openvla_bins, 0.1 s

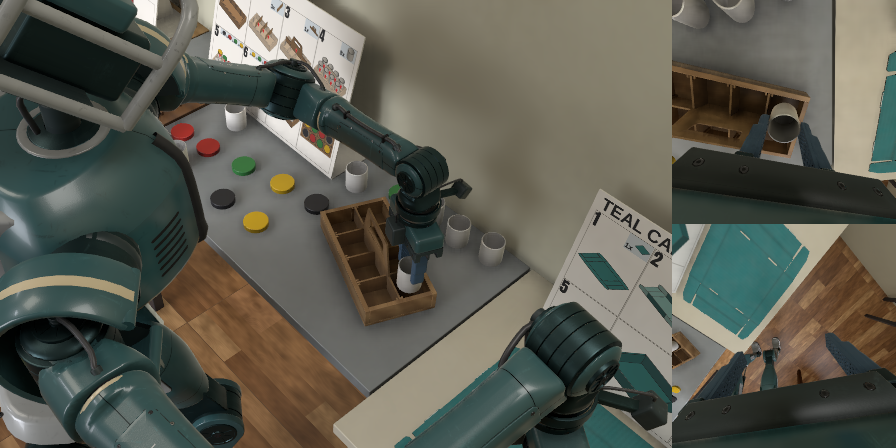R 196 246 843, -1 69 73, 8 73 -68, 110. L 123 68 1363, -1 69 73, 32 69 -65, 41. Base. Camera 1124, 1 -69 -73

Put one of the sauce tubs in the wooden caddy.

128 128 128 128 128 128 255 128 129 129 128 128 128 86 128 128 128
